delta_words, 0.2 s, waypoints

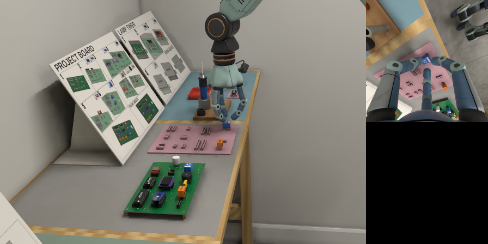R 88 455 1225, 0 100 0, 30 0 -95, 21, tips 0 -19 146, 16 9 146, -16 10 147. Camera 1354, -3 36 93, 100 8 0

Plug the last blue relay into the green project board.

R down 1 away 1 tipaway 0 close 1t500500500i500500500m500500500
